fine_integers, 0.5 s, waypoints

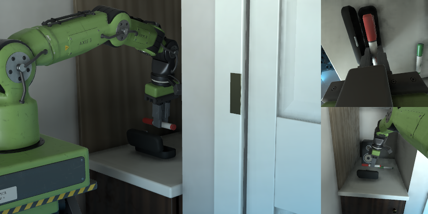R 177 -574 105, 17 -9 -98, -2 -100 9, 16. Camera -963 486 451, 72 -67 -19, -68 -73 -1
17718,-57381,10501,30422,-181,2665,1557

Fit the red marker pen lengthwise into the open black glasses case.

19638,-57354,5174,30423,-163,2671,816
